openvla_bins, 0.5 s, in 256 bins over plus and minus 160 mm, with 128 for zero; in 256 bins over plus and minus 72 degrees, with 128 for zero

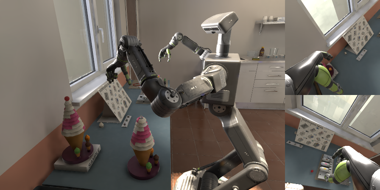R 187 -296 1440, -4 98 19, -94 -10 33, 38, tips 16 10 124, 15 83 125, 6 43 74, -10 40 66, -22 39 60. L -114 -68 857, 13 86 49, 86 15 -48, 96, tips 15 12 123, 24 -105 124, 7 -106 125, -10 -40 66, -22 -40 59. Base. Camera 648, -4 -94 -35

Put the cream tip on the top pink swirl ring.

129 128 129 128 128 128 101 128 128 128 128 128 128 128 128 128 128 128 128 128 128 128 129 127 129 128 128 128 255 128 128 128 128 128 128 128 128 128 128 128 128 128 128 128 163 80 101
